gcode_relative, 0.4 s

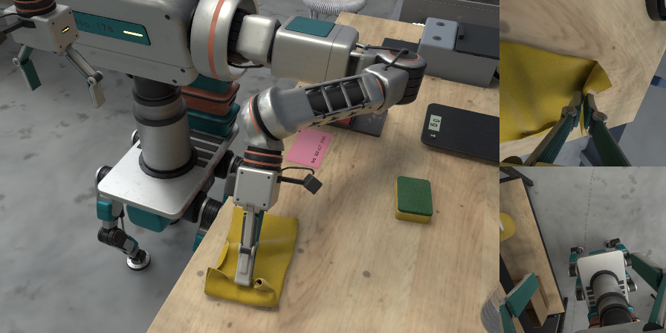R 413 68 1074, 0 0 -100, 0 -100 0, 144. L 568 511 937, 63 9 -77, 76 11 64, 5. Camera 949 678 1580, -67 -28 -69, -38 92 0

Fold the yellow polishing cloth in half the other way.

T2 G91 G1 X-19.4 Y-2.6 Z5.3 A0.0 B0.0 C0.0 S7.1
